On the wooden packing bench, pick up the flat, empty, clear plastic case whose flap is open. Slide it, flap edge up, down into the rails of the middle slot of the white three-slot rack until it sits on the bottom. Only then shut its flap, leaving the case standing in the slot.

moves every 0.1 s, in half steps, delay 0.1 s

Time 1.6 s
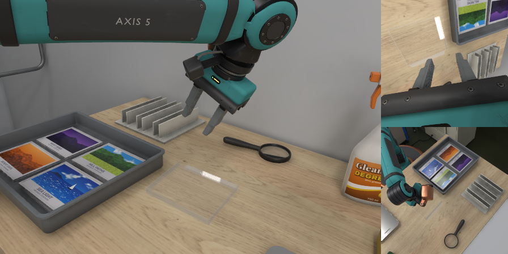C525 R508563383462588530426452548045

R606548459519496521500
R586560467519496521500
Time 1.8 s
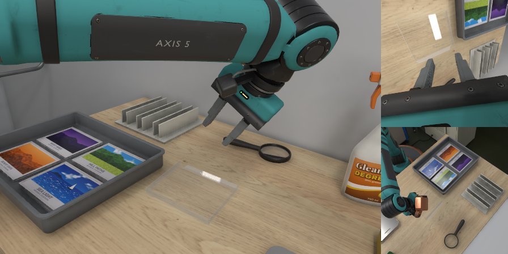C525 R517566379456583534429445544042

R561570477515496519500
R538580487514496517500
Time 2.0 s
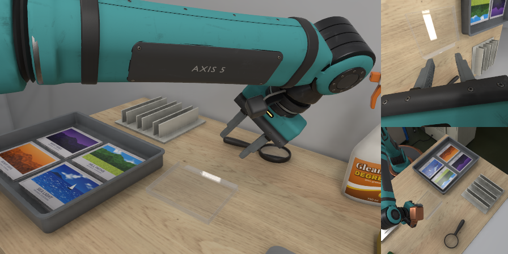C525 R523570377452580537431440541042

R523574494511496514500
R514564499510498513500
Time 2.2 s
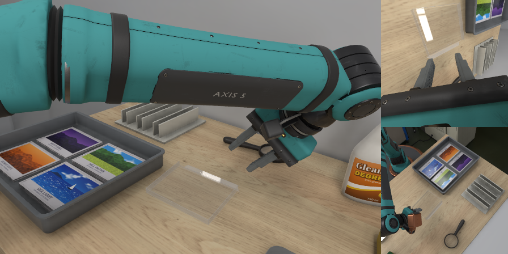C525 R528578376447575540435434537042

R507542499
hold
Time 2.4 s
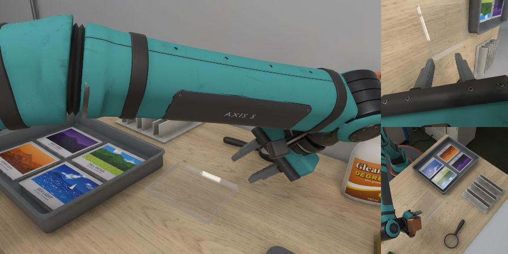C525 R529583376444572541437431535042

hold
hold
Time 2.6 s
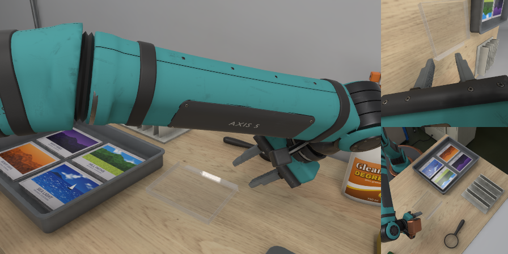C525 R529585376443571542438430534042

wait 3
R494496499
hold
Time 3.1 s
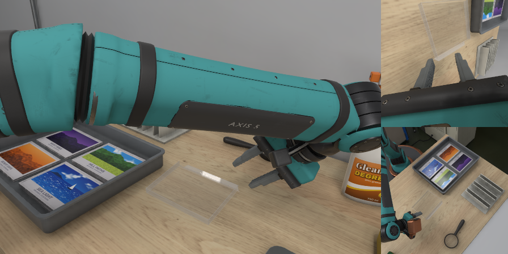C525 R529585376444571542438430535042

hold
R497496500
